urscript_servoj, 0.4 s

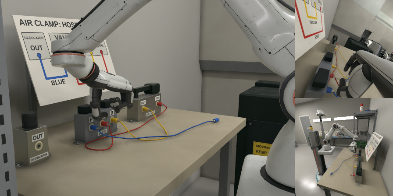R joints 2 32 95 -78 91 114, 614 -213 87, 8 -28 -96, -44 -87 22, 16, tips 24 40 155, 25 93 157, 9 61 105, -14 57 94, -30 55 84. Torso joints 497. Base. Camera 146 676 338, 35 -92 -19, -93 -36 0
servoj([0.0277, 0.5554, 1.6543, -1.3632, 1.5963, 1.9825])
rq_move(225)
set_thumb([0.024, 0.040, 0.155])
set_index([0.025, 0.093, 0.157])
set_middle([0.009, 0.061, 0.105])
set_ring([-0.014, 0.057, 0.094])
set_little([-0.030, 0.055, 0.084])
set_torso([0.497])
set_base([0.000, 0.000, 0.0000])

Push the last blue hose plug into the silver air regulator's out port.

servoj([0.1772, 0.5181, 1.6466, -1.3124, 1.7051, 1.9714])
rq_move(227)
set_thumb([0.024, 0.041, 0.154])
set_index([0.025, 0.092, 0.156])
set_middle([0.009, 0.062, 0.105])
set_base([0.000, 0.000, 0.0002])
